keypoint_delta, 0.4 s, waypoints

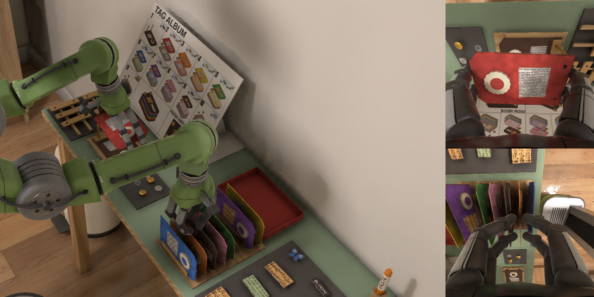R 12 1108 900, 0 100 0, -81 0 -59, 8, tips 18 -12 146, 18 12 147, -18 12 146, -18 -12 146. L -178 1139 1233, 18 98 9, -56 2 83, 126, tips 18 83 141, 18 -82 142, -18 -82 141, -18 84 141. Base. Camera 1239, 5 70 72, 100 -8 0

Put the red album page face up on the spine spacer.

R500506500500501500500501500i500500500m500500500r500500500 L512512522454500477462509482t500496502i500509504m500507503r500490505 B500500500
